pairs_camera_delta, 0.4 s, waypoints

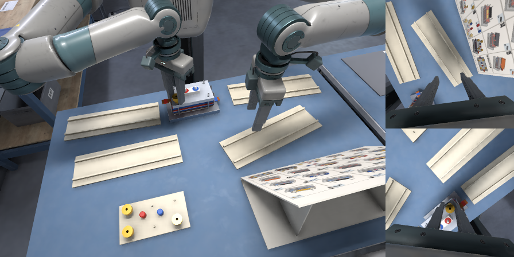R -55 -103 669, 5 57 82, -80 -47 37, 34. L 179 -35 590, 5 57 82, 1 82 -57, 68. Base. Camera 603, -5 -57 -82

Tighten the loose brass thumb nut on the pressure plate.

R: position x=+0 y=+0 z=-1 rotation rx=-3.0 ry=-34.0 rz=-49.4 | L: position x=+0 y=+0 z=+0 | base forward=+0 left=+0 turn_left=+0.0
